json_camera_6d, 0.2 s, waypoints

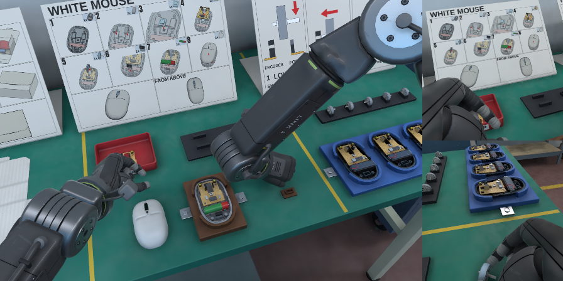R 136 46 725, -1 4 100, 96 27 0, 10, tips 13 23 104, 13 55 105, 6 37 55, -8 35 49, -18 34 44. L -124 69 597, 51 28 81, 39 77 -51, 5, tips 13 -27 104, 13 -53 106, 5 -36 63, -8 -33 55, -18 -32 50. Camera 596, -3 -67 -74
{"right": {"position": [0.136, 0.046, 0.725], "rotation": [0.271, -0.962, 0.041, 0.963, 0.271, -0.002], "gripper": 0.010, "thumb": [0.013, 0.023, 0.104], "index": [0.013, 0.055, 0.105], "middle": [0.006, 0.037, 0.055], "ring": [-0.008, 0.035, 0.049], "little": [-0.018, 0.034, 0.044]}, "left": {"position": [-0.124, 0.069, 0.597], "rotation": [0.765, -0.578, -0.283, 0.389, 0.765, -0.512], "gripper": 0.005, "thumb": [0.013, -0.027, 0.104], "index": [0.013, -0.053, 0.106], "middle": [0.005, -0.036, 0.063], "ring": [-0.008, -0.033, 0.055], "little": [-0.018, -0.032, 0.050]}}

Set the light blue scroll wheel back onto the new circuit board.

{"right": {"position": [0.136, 0.045, 0.725], "rotation": [0.257, -0.965, 0.044, 0.966, 0.258, 0.009], "gripper": 0.000, "thumb": [0.014, 0.031, 0.102], "index": [0.014, 0.049, 0.103], "middle": [0.005, 0.037, 0.056], "ring": [-0.008, 0.035, 0.049], "little": [-0.018, 0.034, 0.044]}, "left": {"position": [-0.124, 0.069, 0.597], "rotation": [0.765, -0.578, -0.284, 0.389, 0.766, -0.512], "gripper": 0.006, "thumb": [0.013, -0.026, 0.104], "index": [0.013, -0.053, 0.106], "middle": [0.005, -0.037, 0.062], "ring": [-0.008, -0.033, 0.055], "little": [-0.018, -0.032, 0.050]}}
